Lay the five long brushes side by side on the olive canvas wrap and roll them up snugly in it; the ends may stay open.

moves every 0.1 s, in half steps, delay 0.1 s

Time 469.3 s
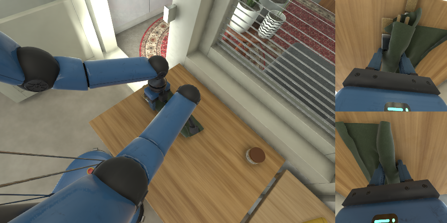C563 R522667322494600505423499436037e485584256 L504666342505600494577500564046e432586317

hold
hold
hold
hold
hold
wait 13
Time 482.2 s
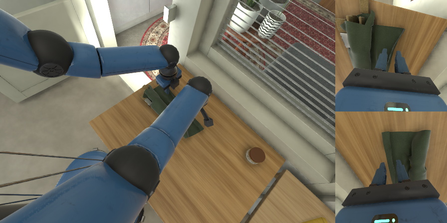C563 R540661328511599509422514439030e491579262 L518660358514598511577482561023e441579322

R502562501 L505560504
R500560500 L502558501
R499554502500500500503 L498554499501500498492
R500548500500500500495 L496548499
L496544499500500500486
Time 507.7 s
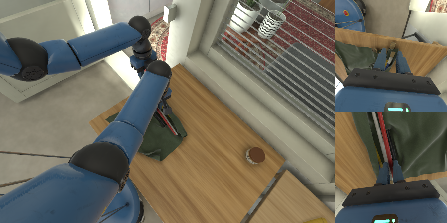C563 R503659334500600501416500446015e476583263 L491652366508599489577501564029e423588325

R521520474
R530520467501498503500
R538522459
R548524450500498500500
R553524441500498500500
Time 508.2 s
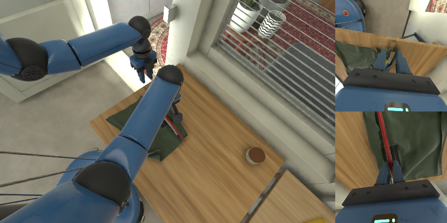C563 R511654325498600502417499444015e477587255 L491652366508599489577501564029e423588325

R559526433502496501500
R562530425502496501500
R563534426502496501500
R566536429502496501500
R568540430
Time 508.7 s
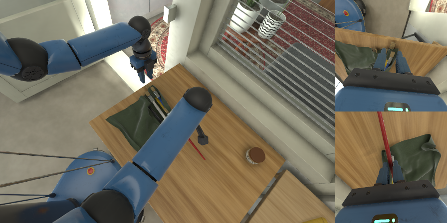C563 R528651306497600504419500441015e479591243 L491652366508599489577501564029e423588325

R568542430500496500500
R564548431499496502500
R561552434502496501500
R554552440
R545554447500498500500
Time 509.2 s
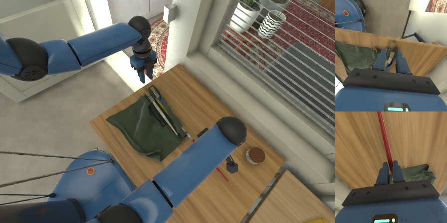C563 R546653287496600505421500438015e484592237 L491652366508599489577501564029e423588325

R538554457500498500500
R534556464500498500500
R528558472500498500500
R522560476
R516560481
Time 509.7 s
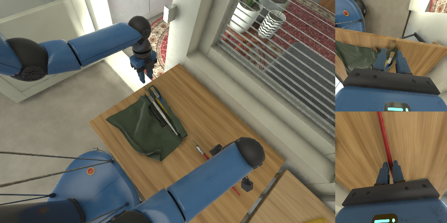C563 R555658277495600505422499437015e489591234 L491652366508599489577501564029e423588325

R511558487500498500500
R507556492
R504556495
R501556496
R501552498
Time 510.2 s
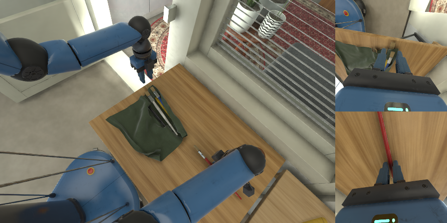C563 R557663274495600505423499436015e492590234 L491652366508599489577501564029e423588325

R501546498
hold
hold
hold
R499544502
R499548502
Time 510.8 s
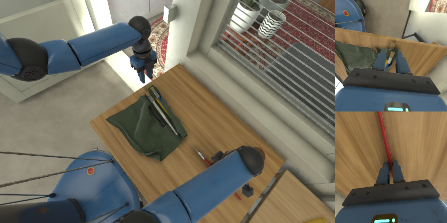C563 R558665273495600505423499436015e492589235 L491652366508599489577501564029e423588325

R500546500
R503546499
R500546500
R500544500500500500514
R497544501502500501505
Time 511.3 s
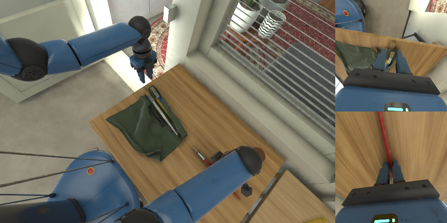C563 R558666274495600505423499436015e493589235 L491652366508599489577501564029e423588325

hold
hold
hold
hold
hold
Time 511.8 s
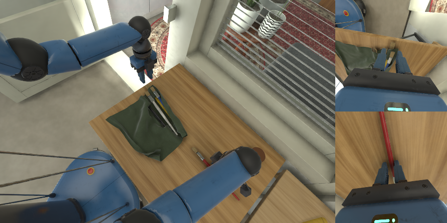C563 R558667274495600506423500436020e493589235 L491652366508599489577501564029e423588325

R501538498
R501536498
hold
R500540500500500500504
hold
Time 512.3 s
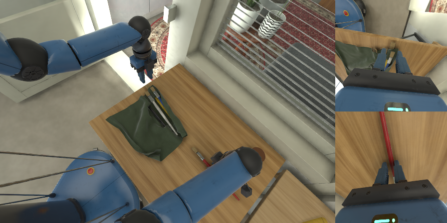C563 R558667274495600506423500436020e493589235 L491652366508599489577501564029e423588325

hold
R500538500500500500497
hold
hold
hold
R497532501
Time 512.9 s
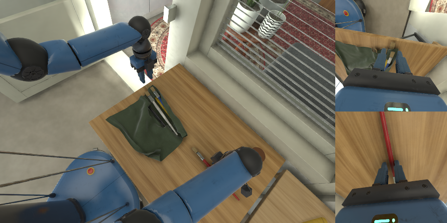C563 R558667274495600506423500436021e493589235 L491652366508599489577501564029e423588325

R497524503
R493520506
R490516509
R485516516
R480516522498502499500
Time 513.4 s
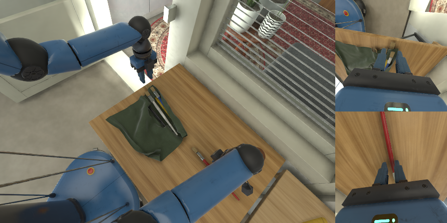C563 R557662275495600506423500436021e491590234 L491652366508599489577501564029e423588325

R472514532
R465514540498502499500
R459514549
R455516555498502499500
R449518564498504499500
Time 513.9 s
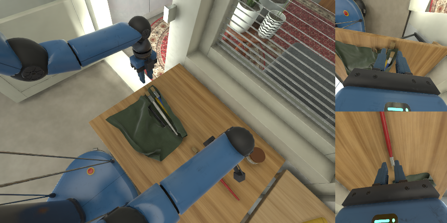C563 R549655285496600504422500438021e486591236 L491652366508599489577501564029e423588325

R442520570498504499500
R439524573498504499500
R438528576498504499500
R438532576498504499500
R437534574500504500500
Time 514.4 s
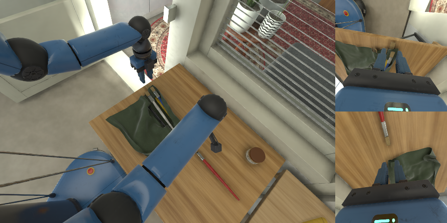C563 R533651304498600502419499441021e482591243 L491652366508599489577501564029e423588325

R440538571501504498500
R444542566498504499500
R448546561498504499500
R452548556
R458548548502502501500
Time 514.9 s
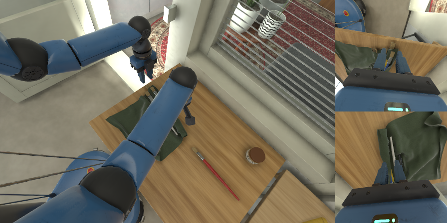C563 R517651323499600500417500444021e479587254 L491652366508599489577501564029e423588325

R464548542502502501500
R470552533500502500500
R478554530500502500500
R482554523
R487552516
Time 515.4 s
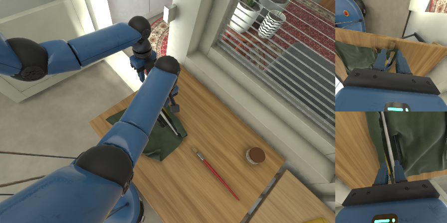C563 R508654334499600500416500446021e478583262 L491652366508599489577501564029e423588325

R491550512
R494550509500502500500
R496548505
R497546501
R500544500
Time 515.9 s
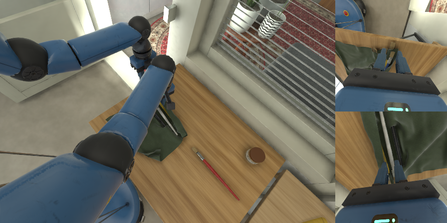C563 R505657337499600500416499447021e478580266 L491652366508599489577501564029e423588325

hold
hold
hold
R503540493
R508542484
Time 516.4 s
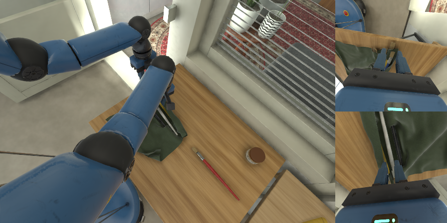C563 R505658337499600500416499446021e478580267 L491652366508599489577501564029e423588325

R513544477500498500500
R514544475
R512550475
R513554477
R510558480
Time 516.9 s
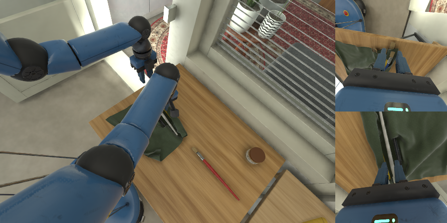C563 R509660331499600500416499446021e478583262 L491652366508599489577501564029e423588325

R508558486
R504556489
R503554493
R501550496
R500546500
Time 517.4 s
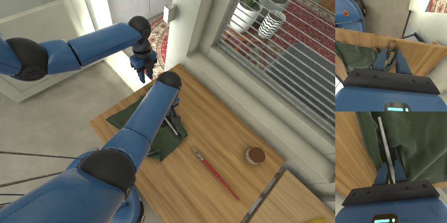C563 R510664328499600500416499446021e479584260 L491652366508599489577501564029e423588325

R498544499500498500500
hold
hold
hold
R500540500500500500479
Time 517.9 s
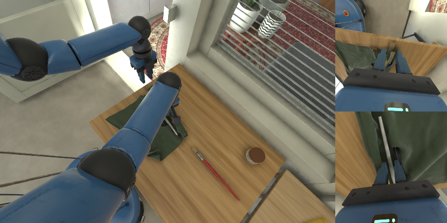C563 R510665328499600500416499445021e479584260 L491652366508599489577501564029e423588325

R500538500
hold
hold
hold
hold
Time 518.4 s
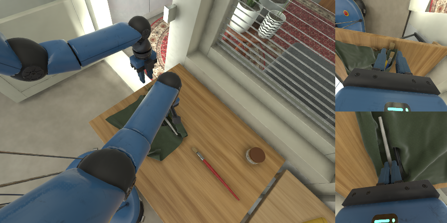C563 R510665328499600500417499445001e479584260 L491652366508599489577501564029e423588325

hold
hold
R498534499
R498526499
R500522500
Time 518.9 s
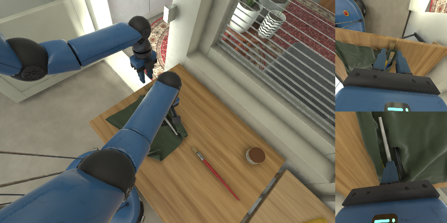C563 R510664328499600500416499445000e479584260 L491652366508599489577501564029e423588325

R500518500
R500516500
R500518500
R500528500
R500536500
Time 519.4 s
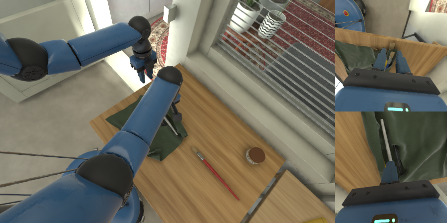C563 R510658328499600501416500445000e478585258 L491652366508599489577501564029e423588325

hold
hold
R492540503499498502514 L494540493497500497500
R484540507496496505500 L485542488494500493500
R479540509494494509500 L479544481490500492500
R474542511494494509521 L476544478487500490504
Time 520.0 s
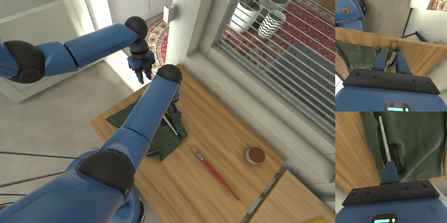C563 R508658329496600499418496443000e478585259 L489652365511598486577500564029e421589324

R472544511493492508500 L477546476485500488500
R472546511492492510508 L480548475485500488500
R477546510494494510500 L482548474485500488500
R480548507494494509500 L485548477487500490500
R483548506496496505500 L487548480490500492500
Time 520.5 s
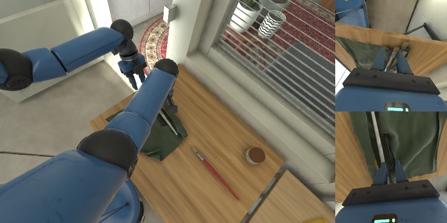C563 R501660332488599492422485439024e480579267 L484654358522594473577500564033e413592321

R486546503497498503500 L491546486492500493500
L495544491
R497540501499498502500 L499542497498500499503
R500540500
hold
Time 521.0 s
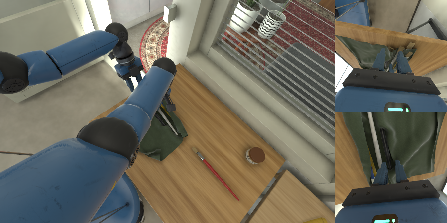C563 R499661333486598489424482437024e480576271 L482656356525591469577500564033e411593319

L500538500500500500495
hold
hold
L500540500500500500505
hold
hold
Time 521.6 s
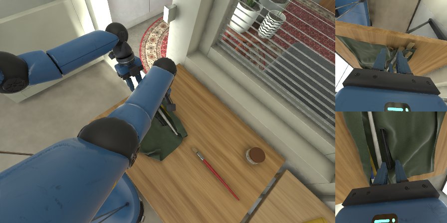C563 R499661333486598489424482437024e480576272 L482656356525591469577500564031e411593319

hold
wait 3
R499548504500500500503
R498554506
R500554504
R502552501
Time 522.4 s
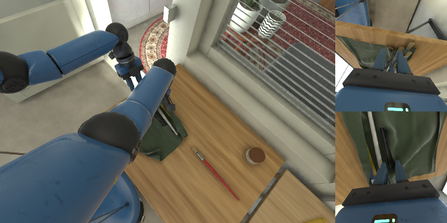C563 R499663333486598489424482437024e481574274 L482656356525591469577500564031e411593319

R502548501500500500495
R498546499
hold
R498542499500500500505
hold
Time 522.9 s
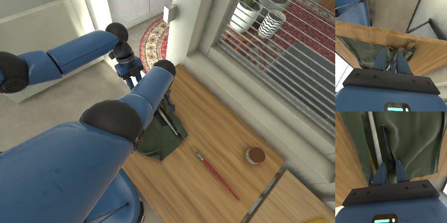C563 R499665334486598489424482437026e482571277 L482656356525591469577500564031e411593319

hold
hold
hold
R501540498
hold
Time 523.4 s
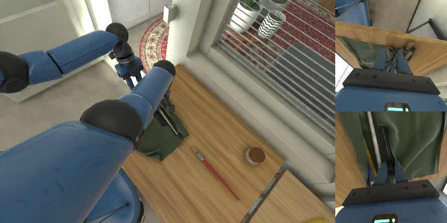C563 R499665334486598489424482437022e482571277 L482656356525591469577500564031e411593319

hold
hold
hold
R500542500
R500546500
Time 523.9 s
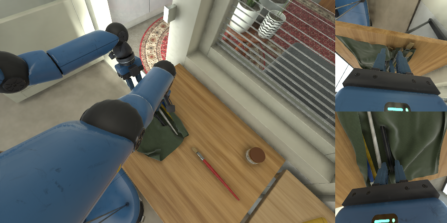C563 R499665333486598489424482437022e482571277 L482656356525591469577500564031e411593319

R500546500
R499544502
hold
hold
hold
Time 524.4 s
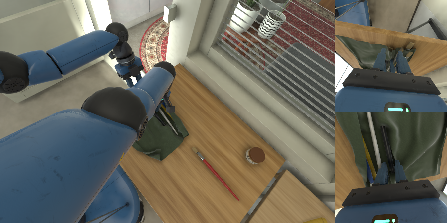C563 R499666334486598489424482437022e484567280 L482656356525591469577500564031e411593319

hold
hold
R500542500
hold
hold
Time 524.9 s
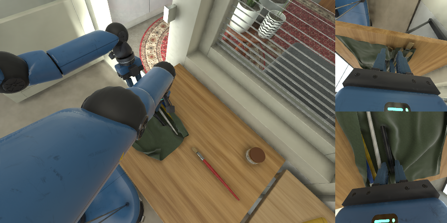C563 R499667334486598489424482437022e484566281 L482656356525591469577500564031e411593319

hold
hold
hold
hold
hold
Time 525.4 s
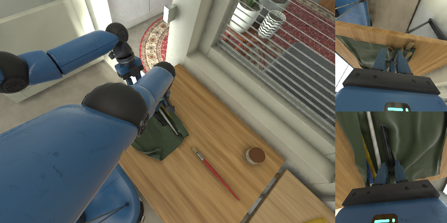C563 R499667334486598489424482437022e484565282 L482656356525591469577500564031e411593319

hold
hold
hold
hold
hold
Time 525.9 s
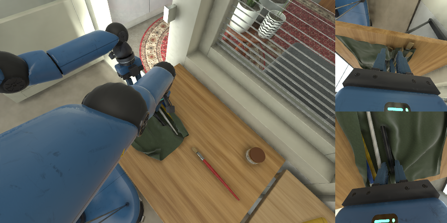C563 R499667334486598489424482437022e484565282 L482656356525591469577500564031e411593319

hold
hold
hold
hold
hold
hold
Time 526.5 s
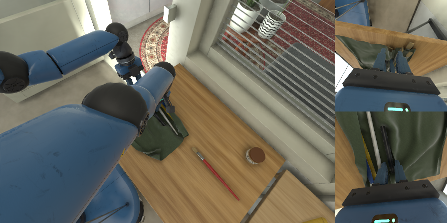C563 R499667334486598489424482437022e484565282 L482656356525591469577500564031e411593319

hold
hold
hold
hold
hold
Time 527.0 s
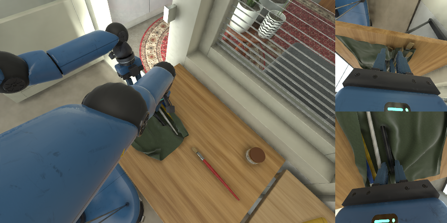C563 R499667334486598489424482437022e484565282 L482656356525591469577500564031e411593319

hold
hold
hold
hold
hold
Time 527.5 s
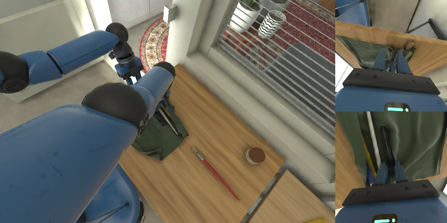C563 R499667334486598489424482437022e484565282 L482656356525591469577500564031e411593319

hold
hold
hold
hold
hold
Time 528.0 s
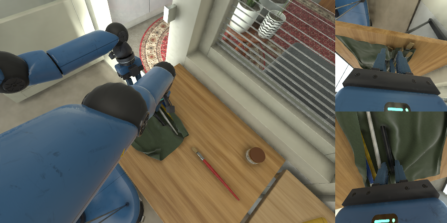C563 R499667334486598489424482437022e484565282 L482656356525591469577500564031e411593319

hold
hold
hold
hold
hold
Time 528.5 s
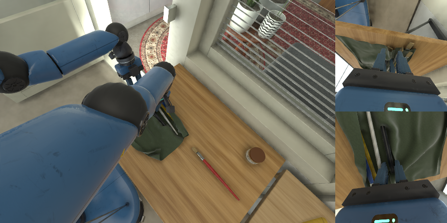C563 R499667334486598489424482437022e484565282 L482656356525591469577500564031e411593319

hold
hold
hold
hold
hold
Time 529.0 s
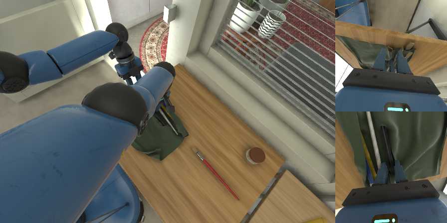C563 R499667334486598489424482437022e484565282 L482656356525591469577500564031e411593319

hold
hold
hold
hold
hold
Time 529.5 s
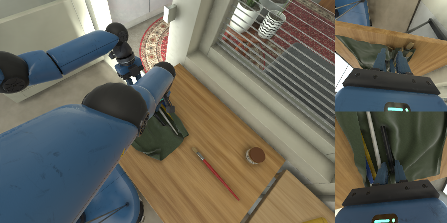C563 R499667334486598489424482437022e484565282 L482656356525591469577500564031e411593319

hold
hold
hold
hold
hold
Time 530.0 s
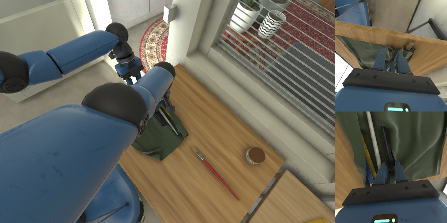C563 R499667334486598489424482437022e484565282 L482656356525591469577500564031e411593319

hold
hold
hold
hold
hold
